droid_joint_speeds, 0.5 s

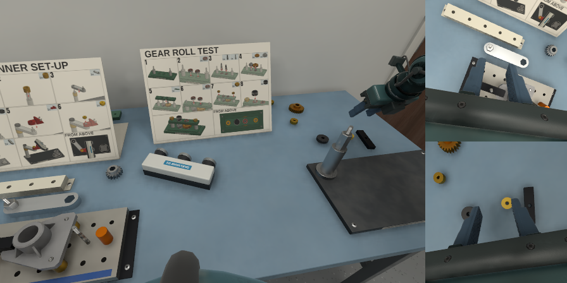R joints 72 68 -68 70 -100 63 3, 582 -531 121, 50 -2 -87, -4 -100 0, 46. L joints 80 100 -61 129 -96 81 43, 376 420 233, 49 10 -87, 20 -98 1, 32. Torso joints 398. Base. Camera 112 -10 482, 73 -9 -67, -12 -99 0

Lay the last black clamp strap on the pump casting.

[-0.14, 0.06, -0.11, -0.24, 0.13, -0.28, -0.06, 0.58, 0.00, 0.00, 0.00, 0.00, 0.00, -0.01, 0.00, 0.70, 0.002, 0.000, 0.000, 0.000]
